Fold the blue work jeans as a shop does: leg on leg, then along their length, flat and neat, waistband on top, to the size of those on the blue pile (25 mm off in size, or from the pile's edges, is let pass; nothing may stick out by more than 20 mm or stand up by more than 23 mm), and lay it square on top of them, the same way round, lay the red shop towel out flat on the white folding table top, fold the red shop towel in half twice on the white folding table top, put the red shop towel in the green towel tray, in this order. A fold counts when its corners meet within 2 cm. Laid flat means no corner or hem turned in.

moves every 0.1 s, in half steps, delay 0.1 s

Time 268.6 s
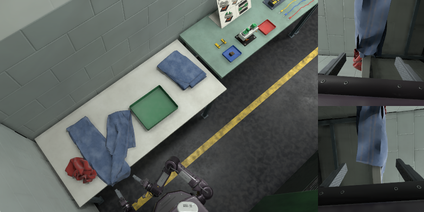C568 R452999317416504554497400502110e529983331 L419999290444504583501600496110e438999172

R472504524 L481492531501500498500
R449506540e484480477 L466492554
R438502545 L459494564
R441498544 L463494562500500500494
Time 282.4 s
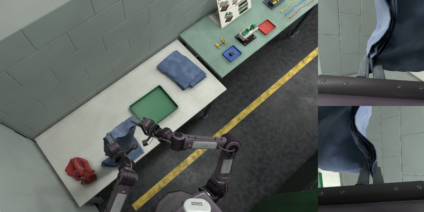C568 R465839368420535548476407528006e593834331 L435840345448538577523593470008e442848235

R499496497 L499498497
hold
hold
hold
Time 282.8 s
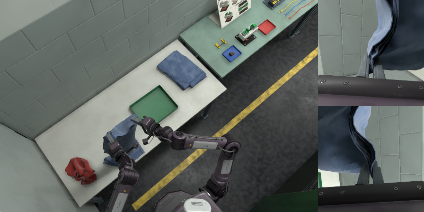C568 R465838369420536548475407528006e593834331 L434839346448538577523593470008e442848235

hold
hold
hold
hold
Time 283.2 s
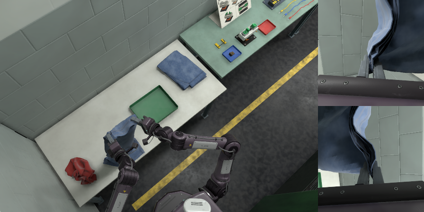C568 R465838368420535549476407528006e593834331 L435839345448538577523593470008e442848235

hold
R502498497
hold
hold
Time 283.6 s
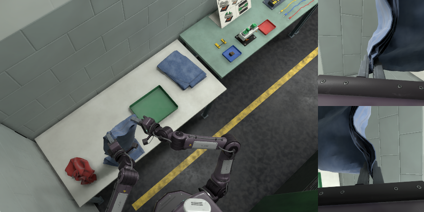C568 R465838369420535549476407528006e593834331 L434839346448538577523593470008e442848235

hold
hold
hold
hold
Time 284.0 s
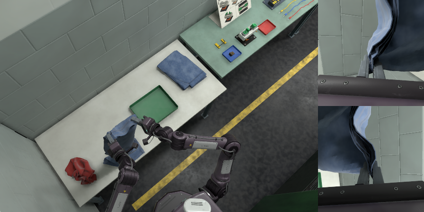C568 R465838368420535549476407528006e594834331 L435839346448538577523593470008e442848235

hold
hold
hold
hold
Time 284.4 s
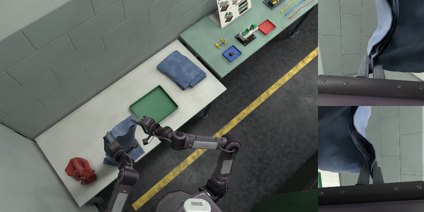C568 R465838369420535549476407528006e593834331 L434839346448538577523593470008e442848235

hold
hold
hold
hold
